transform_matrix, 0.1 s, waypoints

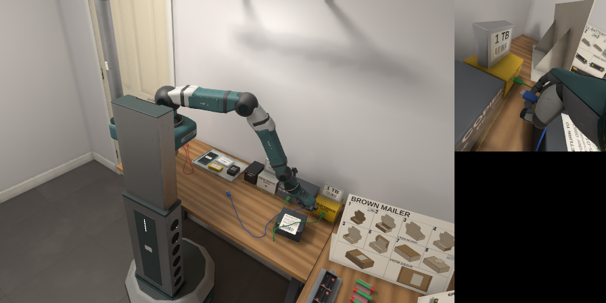R 252 -651 80, 33 -6 -94, -18 -98 0, 5, tips 18 33 106, 18 61 107, 6 45 63. Base. Camera -815 -753 1005, 75 39 -54, 49 -87 6
matrix: 0.927 -0.177 0.330 0.252 -0.168 -0.984 -0.056 -0.651 0.335 -0.003 -0.942 0.080; gripper: 0.005; thumb: 0.018 0.033 0.106; index: 0.018 0.061 0.107; middle: 0.006 0.045 0.063
base: 0.000 0.000 0.000

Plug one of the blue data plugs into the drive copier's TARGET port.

matrix: 0.927 -0.177 0.329 0.252 -0.168 -0.984 -0.056 -0.651 0.334 -0.004 -0.943 0.080; gripper: 0.000; thumb: 0.018 0.036 0.105; index: 0.018 0.057 0.105
base: -0.004 0.000 0.006
